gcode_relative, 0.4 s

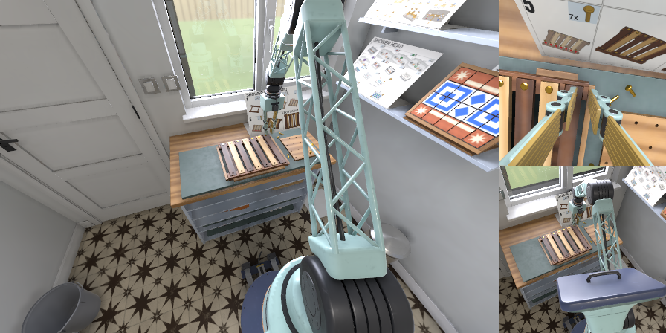R 905 -234 88, 0 0 -100, 0 -100 0, 25. Camera 55 185 749, 64 -21 -74, -32 -95 0

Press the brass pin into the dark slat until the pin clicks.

G91 G1 X0.5 Y-0.3 Z-14.0 A0.0 B0.0 C0.0 S24.6
